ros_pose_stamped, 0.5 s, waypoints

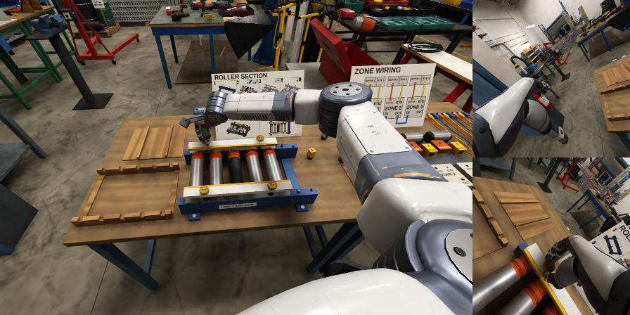R 701 -195 137, 0 1 -100, 100 9 0, 23, tips 15 28 124, 24 64 126, 6 66 126, -10 41 57, -22 41 51. L 441 396 484, 42 0 -91, -91 0 -42, 96, tips 15 12 123, 21 -106 124, 4 -106 125, -13 -107 122, -28 -104 102. Base. Camera 122 -36 656, 61 -31 -72, -45 -89 0
right_pose: {position: {x: 0.7007, y: -0.1954, z: 0.1371}, orientation: {x: -0.674, y: -0.739, z: -0.004, w: 0.001}}
right_gripper: {position: 0.0225}
right_thumb: {thumb_x: 0.0149, thumb_y: 0.0275, thumb_z: 0.1238}
right_index: {index_x: 0.0241, index_y: 0.0641, index_z: 0.1256}
right_middle: {middle_x: 0.0064, middle_y: 0.0660, middle_z: 0.1256}
right_ring: {ring_x: -0.0097, ring_y: 0.0413, ring_z: 0.0570}
right_little: {little_x: -0.0218, little_y: 0.0414, little_z: 0.0509}
left_pose: {position: {x: 0.4415, y: 0.3957, z: 0.4842}, orientation: {x: -0.690, y: 0.691, z: -0.153, w: 0.153}}
left_gripper: {position: 0.0960}
left_thumb: {thumb_x: 0.0150, thumb_y: 0.0120, thumb_z: 0.1231}
left_index: {index_x: 0.0211, index_y: -0.1057, index_z: 0.1242}
left_middle: {middle_x: 0.0040, middle_y: -0.1062, middle_z: 0.1253}
left_ring: {ring_x: -0.0126, ring_y: -0.1069, ring_z: 0.1215}
left_little: {little_x: -0.0282, little_y: -0.1044, little_z: 0.1022}
base: {forward: 0.0000, left: 0.0000, turn_left: 0.000}

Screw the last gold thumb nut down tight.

right_pose: {position: {x: 0.6993, y: -0.1969, z: 0.1362}, orientation: {x: -0.941, y: -0.339, z: 0.000, w: 0.001}}
right_gripper: {position: 0.0079}
right_thumb: {thumb_x: 0.0163, thumb_y: 0.0408, thumb_z: 0.1202}
right_index: {index_x: 0.0227, index_y: 0.0556, index_z: 0.1227}
right_middle: {middle_x: 0.0064, middle_y: 0.0571, middle_z: 0.1225}
right_ring: {ring_x: -0.0107, ring_y: 0.0422, ring_z: 0.0560}
right_little: {little_x: -0.0215, little_y: 0.0415, little_z: 0.0506}
left_pose: {position: {x: 0.4409, y: 0.3954, z: 0.4845}, orientation: {x: -0.690, y: 0.691, z: -0.153, w: 0.153}}
